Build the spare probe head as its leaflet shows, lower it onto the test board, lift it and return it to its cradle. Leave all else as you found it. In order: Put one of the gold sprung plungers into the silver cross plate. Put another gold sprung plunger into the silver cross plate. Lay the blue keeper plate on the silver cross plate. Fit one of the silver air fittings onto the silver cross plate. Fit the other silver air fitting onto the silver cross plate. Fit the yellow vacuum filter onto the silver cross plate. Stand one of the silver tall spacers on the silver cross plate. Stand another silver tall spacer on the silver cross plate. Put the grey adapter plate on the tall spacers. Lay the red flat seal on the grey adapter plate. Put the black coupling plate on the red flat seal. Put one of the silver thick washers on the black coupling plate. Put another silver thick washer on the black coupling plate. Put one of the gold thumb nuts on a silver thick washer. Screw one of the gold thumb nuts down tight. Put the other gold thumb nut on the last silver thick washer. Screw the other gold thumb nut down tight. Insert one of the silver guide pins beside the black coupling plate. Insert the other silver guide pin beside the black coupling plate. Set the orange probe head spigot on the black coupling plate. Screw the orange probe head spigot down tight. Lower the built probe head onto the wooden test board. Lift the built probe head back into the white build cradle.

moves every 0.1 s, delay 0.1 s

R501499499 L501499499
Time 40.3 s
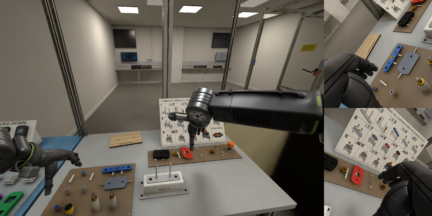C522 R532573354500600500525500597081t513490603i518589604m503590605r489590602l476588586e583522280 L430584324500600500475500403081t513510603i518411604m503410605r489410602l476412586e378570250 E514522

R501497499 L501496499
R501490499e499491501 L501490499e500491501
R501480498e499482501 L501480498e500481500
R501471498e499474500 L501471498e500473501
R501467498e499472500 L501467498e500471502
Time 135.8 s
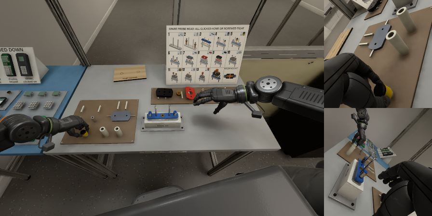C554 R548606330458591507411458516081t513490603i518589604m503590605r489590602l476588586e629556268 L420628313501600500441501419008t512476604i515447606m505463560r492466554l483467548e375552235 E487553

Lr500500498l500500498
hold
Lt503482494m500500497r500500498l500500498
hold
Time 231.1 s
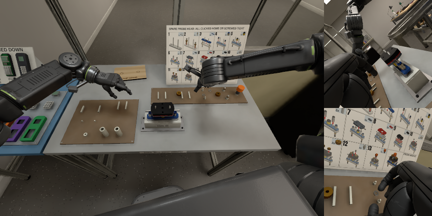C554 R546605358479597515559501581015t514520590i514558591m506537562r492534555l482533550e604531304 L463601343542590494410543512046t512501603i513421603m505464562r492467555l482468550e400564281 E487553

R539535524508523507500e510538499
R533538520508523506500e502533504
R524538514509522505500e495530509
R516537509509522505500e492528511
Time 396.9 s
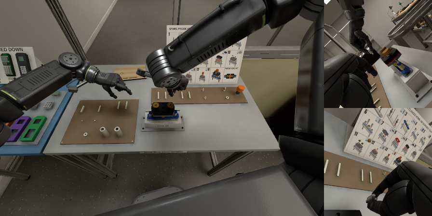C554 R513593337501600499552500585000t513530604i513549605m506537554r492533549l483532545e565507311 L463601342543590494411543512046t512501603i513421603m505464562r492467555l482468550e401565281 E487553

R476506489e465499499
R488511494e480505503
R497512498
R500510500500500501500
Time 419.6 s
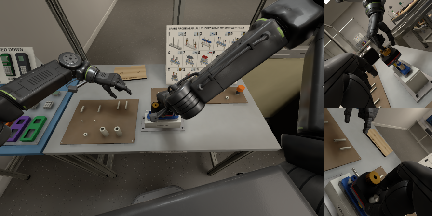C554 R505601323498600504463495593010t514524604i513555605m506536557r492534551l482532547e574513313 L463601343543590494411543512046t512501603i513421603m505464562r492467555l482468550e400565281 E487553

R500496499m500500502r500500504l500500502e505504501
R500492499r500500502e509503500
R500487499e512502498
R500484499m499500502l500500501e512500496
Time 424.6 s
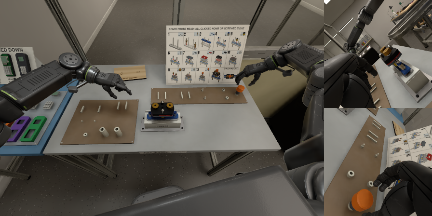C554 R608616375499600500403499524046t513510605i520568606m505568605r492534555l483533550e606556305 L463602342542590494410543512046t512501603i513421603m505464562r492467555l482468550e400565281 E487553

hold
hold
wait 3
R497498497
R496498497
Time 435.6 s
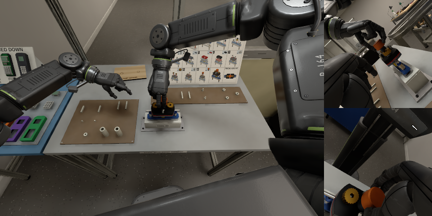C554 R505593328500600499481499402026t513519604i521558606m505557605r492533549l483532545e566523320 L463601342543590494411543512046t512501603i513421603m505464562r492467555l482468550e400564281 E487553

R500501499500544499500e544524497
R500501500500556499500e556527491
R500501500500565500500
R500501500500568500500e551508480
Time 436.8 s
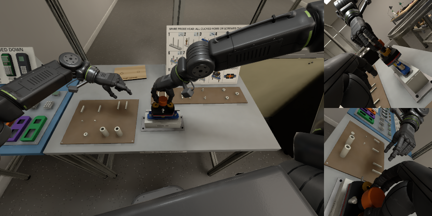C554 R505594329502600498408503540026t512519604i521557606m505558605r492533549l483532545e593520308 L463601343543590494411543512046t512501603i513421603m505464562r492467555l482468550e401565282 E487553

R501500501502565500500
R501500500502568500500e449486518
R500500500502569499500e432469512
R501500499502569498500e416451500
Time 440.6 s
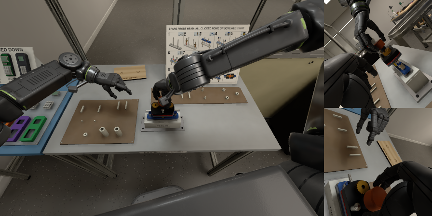C554 R504594328502600498432503573042t512511604i520567605m505566605r492534555l482532549e589520309 L463601342542590494410543512046t512501603i513421603m505464562r492467555l482468550e400564281 E487553

R500498502500436503500e518542504
R499498502499435503500
R500499501498432503500
R500499499498429503500
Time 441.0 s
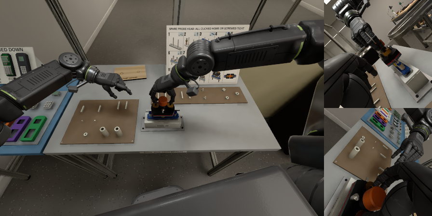C554 R505594329503600501400503509042t512511604i520566605m505566605r491534555l482532550e597532310 L463601343543590494410543512046t512501603i513421603m505464562r492467555l482468550e400565281 E487553

R499499498498427502500e462522526
R498499497498426502500e451511527
R498499497498427501500e441493525
R497499496497429501500e428457516
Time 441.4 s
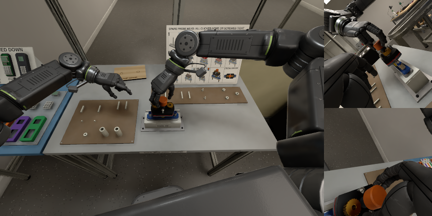C554 R505594329501600501424502435042t512511604i520566605m505566605r491534555l482532550e588541317 L463601342542590494410543512046t512501603i513421603m505464562r492467555l482468550e400564281 E487553

R498499497498434500500e413424501
R499498498499445499500e405411486
R502497501501460499500e415426477
R503496502501477499500
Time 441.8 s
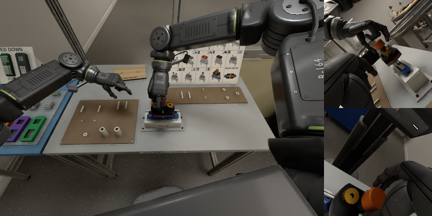C554 R504594327499600499490499400042t512511604i520566605m505566605r491534555l482532550e564523319 L463601342542590494410543512046t512501603i513421603m505464562r492467555l482468550e400564281 E487553

hold
hold
hold
R501500499501500500500
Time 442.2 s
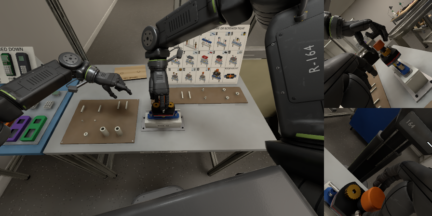C554 R505594328500600499510499401042t512511604i520566605m505566605r491534555l482532550e551512315 L463601342543590494411543512046t512501603i513421603m505464562r492467555l482468550e401564281 E487553

hold
hold
Rt501502500i500498500m500498500
Rt501505500i500495500m500495500
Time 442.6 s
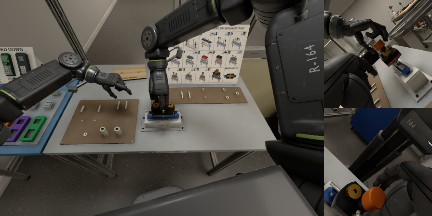C554 R505594328500600500510500401042t512511604i520566605m505566605r491534555l482532550e551512315 L463601342543590494411543512046t512501603i513421603m505464562r492467555l482468550e401564281 E487553

R501499500500501500500
R501499500500502500500t500505500i500495500m500495500
R501499500500504500500t500504500i500495500m500495500
R501499499500508500500t500504500
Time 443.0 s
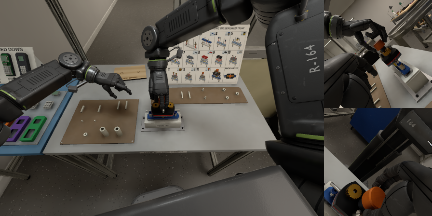C554 R505594328500600500510500400033t513516604i520562605m505561605r491534555l482532550e551512315 L463601342543590494411543512046t512501603i513421603m505464562r492467555l482468550e400564281 E487553

R501499499500515500500t500501500i500499500m500500499e513506504
R501500499500525500500t500507499i500497499m500497499r500500499l500500499e526510506
R501500499500541500500t502515496i499493498m500493497r500500498l501500498e546517507
R501500499500556500500t502518496i499491498m500491498e563521503
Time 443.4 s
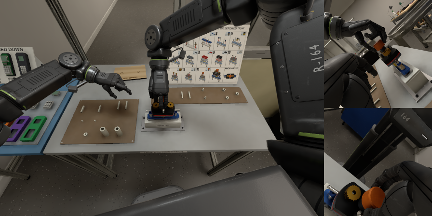C554 R505594328500600500496500400030t512517605i520560605m505560605r491534555l482532550e555513316 L463601342543590494411543512046t512501603i513421603m505464562r492467555l482468550e401564281 E487553

R501500499500567500500t502513497i499493499m500493498r500500497l501501498e573523497
R502499499500572501500t503515496i499492498m499493498l501500498e574523490
R502499499500574501500t503517496m499492498r500500498e568519484
R501499499500574501500t504519495i498490498m499490497r500500498l500500498e556509480
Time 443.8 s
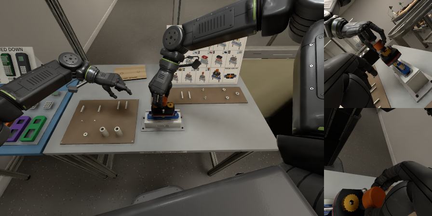C554 R505594328502600500435501424027t512519604i520559605m505559605r491534552l483533547e576519315 L463601342543590494411543512046t512501603i513421603m505464562r492467555l482468550e400564281 E487553

R501499499500572501500r500500498l500500498e536491477
R500499499501569502500r500500498e504459474
R500499499501559502500t503517495i498489497r500500498l500500498e487451476
R500499498501548502500e483460482
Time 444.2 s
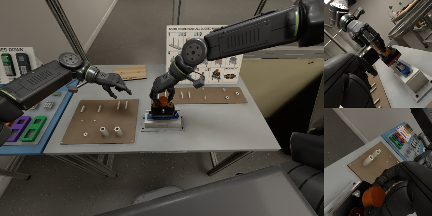C554 R505594329502600500400502495027t513520604i520560605m505559605r492533550l482533545e589517308 L463601343543590494411543512046t512501603i513421603m505464562r492467555l482468550e400565281 E487553

R500499497500539501500e492483492
R500499497500535500500t501518495m500491497r500501499l500501499e504505502
R500500498500541500500e511527513
R500499499501553500500e507541523
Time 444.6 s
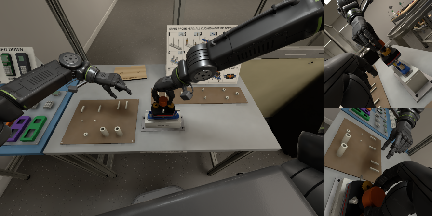C554 R505594328501600499410501543027t513519604i519559605m504558605r492534549l482533544e586508304 L463601343543590494411543512046t512501603i513421603m505464562r492467555l482468550e401564281 E487553

R501499500501565500500
R501499500502572501500r500501499l500501499e461511525
R500499500502574500500e434482516
R500499498501574499500e414459501
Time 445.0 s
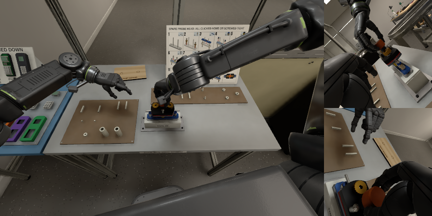C554 R505594328501600498453502588027t513519604i520559605m504558605r492534548l482534543e584517311 L463601342542590494410543512046t512501603i513421603m505464562r492467555l482468550e400564281 E487553

R500499499501574498500e403448486
R500498499501575498500e409459482
R501498499502575498500t501519495r500501499e418473480
R501498499501575498500e428484480
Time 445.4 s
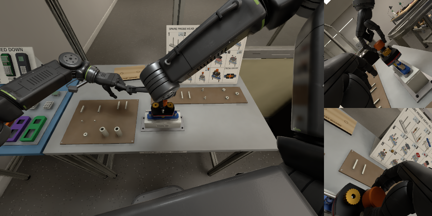C554 R505594329499600498533502595027t513519604i519559605m504558605r492535547l481535542e558504310 L463601343543590494411543512046t512501603i513421603m505464562r492467555l482468550e400564281 E487553

R501499499501575498500e436491480
R501498499500575499500
R500498498500568499500e465508496
R500498498500557500500e473508497
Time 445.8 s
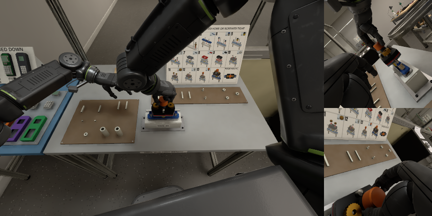C554 R505594329500600500592500539027t511519604i519558605m504558605r492536547l482535542e538500304 L463601343543590494411543512046t512501603i513421603m505464562r492467555l482468550e401564281 E487553

R500498498500541499500e478504495
R500498498500524500500
Rt504518495i499491498m501492497
hold
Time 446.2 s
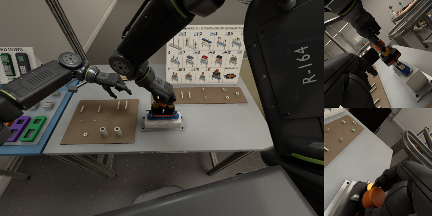C554 R505594329500600500599500487027t511519604i519558605m504559605r492536547l482535542e530502303 L463601342543590494411543512046t512501603i513421603m505464562r492467555l482468550e401564281 E487553

hold
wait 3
R501498498
hold
hold
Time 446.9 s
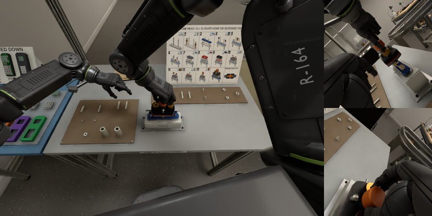C554 R505594328500600500599500485027t512519604i520559605m506559605r492536547l482535542e530502303 L463601342543590494411543512046t512501603i513421603m505464562r492467555l482468550e401564281 E487553

hold
R502498499500497500500t502513497i499493498m500494498
R502499499500493500500t501504499i500498499m500498499
R502499499500483500500t500499500i500501500m500501500e508501505
R501499499500472500500i500502500m500502500e514501507
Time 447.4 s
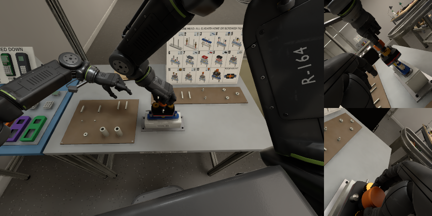C554 R505594328500600500599500489029t513518604i520559605m505559605r492536547l482535542e530502302 L463601342543590494411543512046t512501603i513421603m505464562r492467555l482468550e401564281 E487553

R501499499500456500500t499499500i500502500m500502500
R501499499500442500500t499498500i500502500m500502500
R501499499500432500500t499495500i500505500m500505500r500499501l500500501
R501499498500428500500t500494500i500505500m500505500l500499503e534487497
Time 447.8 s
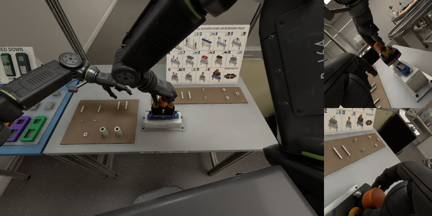C554 R505594329500600500593500537034t512516605i520562605m505562605r492536547l481535542e535500303 L463601342543590494411543512046t512501603i513421603m505464562r492467555l482468550e401564281 E487553

R501499498499427500500t500496500m500504500r500500504l501498505e553500510
R501499498499427501500t500499500r500499504l501499503
R501500499499427501500r500499506e578520520
R501500498500427502500l500500501e591537522
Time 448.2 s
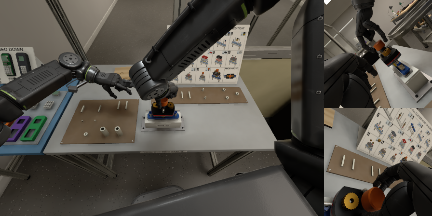C554 R505594329501600499537501593042t512511605i520566605m505566605r492535551l482533546e549498304 L463601343543590494411543512046t512501603i513421603m505464562r492467555l482468550e401564281 E487553

R500500498500427502500r500499504e602558523
R502500499501427502500r500500502e600567513
R503500500501427501500l500500501e588564501
R504500500501428501500l500500501e568553493
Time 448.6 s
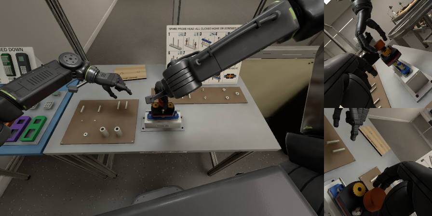C554 R504594328501600498457502590042t512512605i520566605m505566605r492534555l482533547e578512310 L463601343543590494410543512046t512501603i513421603m505464562r492467555l482468550e400565281 E487553

R503500500500431501500l500500501e544536491
R501499501500435502500l500500501e527531496
R499498502500436503500l501500502e517541504
R498498502499435503500
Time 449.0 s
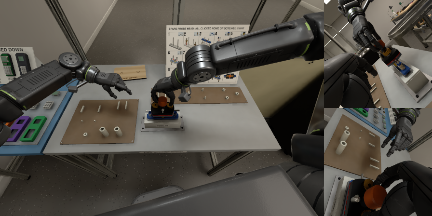C554 R505594328503600500406503535042t512512605i520566605m505566605r492534555l482533548e595525308 L463601343542590494410543512046t512501603i513421603m505464562r492467555l482468550e400564281 E487553

R499499501498432503500l500500501
R500499499497429502500
R499499498497427502500e463523526
R498499497498426502500e452514527
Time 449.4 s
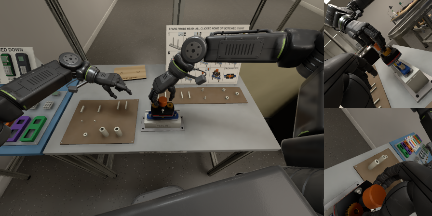C554 R505594329502600501408502461042t512512605i520566605m505566605r492534555l482533550e594538313 L463601342542590494410543512046t512501603i513421603m505464562r492467555l482468550e400564281 E487553

R498499497498427501500e443493524
R497499496498428501500e429457516
R498499496498434500500e413423502
R499498498499444500500e405411486
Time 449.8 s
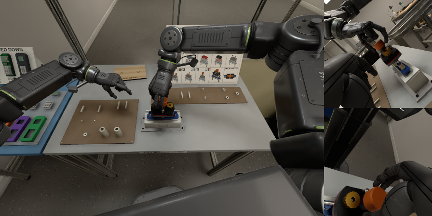C554 R505594328500600500465500406042t512512605i520566605m505566605r492534555l482533550e579538320 L463601342542590494410543512046t512501603i513421603m505464562r492467555l482468550e400564281 E487553

R502497501500460499500e415425477
R503496502501477499500
hold
hold
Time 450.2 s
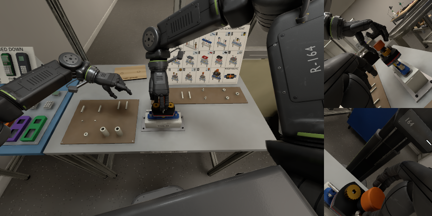C554 R505594328500600499510499400042t512512605i520566605m505566605r492534555l482533550e552513316 L463601343543590494411543512046t512501603i513421603m505464562r492467555l482468550e401565281 E487553

hold
hold
hold
hold
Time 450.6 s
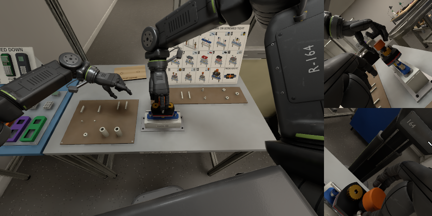C554 R505594328500600500510500401042t512512605i520566605m505566605r492534555l482533550e551512315 L463602342543590494411543512046t512501603i513421603m505464562r492467555l482468550e400565281 E487553

R500500499
R500500500
hold
hold
hold
